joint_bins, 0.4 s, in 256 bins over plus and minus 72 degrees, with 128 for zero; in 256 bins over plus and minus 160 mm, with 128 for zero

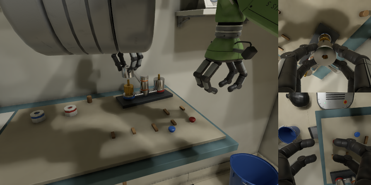R joints -13 -53 83 87 112 157 35, 344 -138 137, 0 0 -100, 0 100 0, 35, tips 19 -26 131, 18 25 131, -18 24 130, -18 -25 131. L joints -13 19 58 32 53 -139 -74, 595 81 162, 0 0 -100, 76 65 0, 29, tips 19 23 146, 18 -22 146, -18 -22 145, -18 23 146. Torso joints 790. Base. Camera -35 187 336, 89 -21 -41, -24 -97 -3

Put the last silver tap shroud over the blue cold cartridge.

128 128 128 128 128 128 128 71 128 128 128 128 128 128 128 128 128 128 128 128 128 126 123 131 124 134 124 28 128 128 128 128 128 128 128 128 128 128 128 128 128 128 128 128
